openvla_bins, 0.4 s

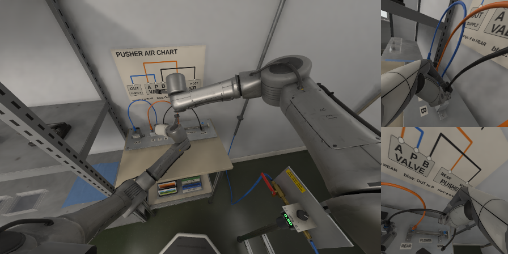R -48 -126 724, 2 61 79, 17 -78 60, 0, tips 17 44 135, 18 55 135, 7 48 67, -11 46 60. L -178 -9 844, -2 -12 99, 100 -2 1, 0, tips 17 -38 134, 18 -60 135, 7 -49 68, -11 -46 61. Base. Head 3 44. Camera 670, 0 -72 -70

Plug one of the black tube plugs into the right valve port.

128 128 128 128 128 128 0 128 128 128 128 128 128 128 128 128 128 128 128 128 131 131 127 128 128 1 128 128 128 128 128 128 128 128 128 128 128 128 128 128 128 128 128
